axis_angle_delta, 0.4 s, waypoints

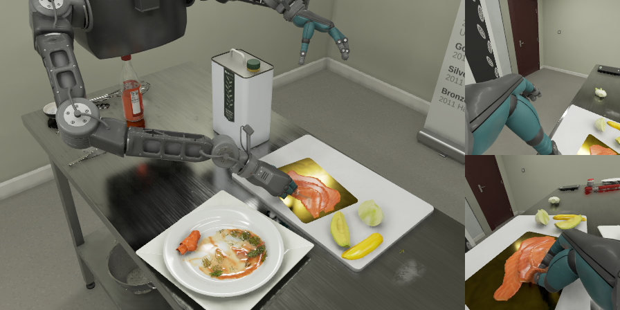R 612 100 925, -4 66 -75, 100 9 3, 0, tips 17 39 123, 16 55 124, 6 45 62, -10 43 56. L 509 294 1208, 51 -24 -82, -61 -78 -14, 96, tips 15 12 123, 21 -106 124, 4 -106 125, -13 -107 122. Camera 1266 -621 1742, -63 50 -59, 62 78 0

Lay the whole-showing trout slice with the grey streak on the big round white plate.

right position: 0.1 -0.1 0.5; rotation: -0.94 -0.29 -0.19 0.1; thumb: -0.1 0.4 -0.1; index: 0.1 -0.4 -0.1; middle: 0.0 0.0 0.0; ring: 0.0 0.0 0.0
left position: 0.0 0.0 0.0
